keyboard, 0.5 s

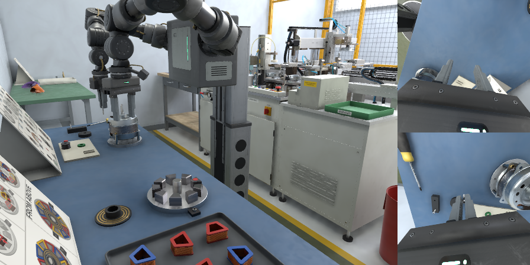R -429 257 1250, -1 100 0, 80 0 -60, 8. L -241 215 887, -1 100 -1, -61 -1 -79, 50. Base. Camera 390, 0 30 96, 100 1 0

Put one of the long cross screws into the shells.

R> d93 r34 s39 q17 x8
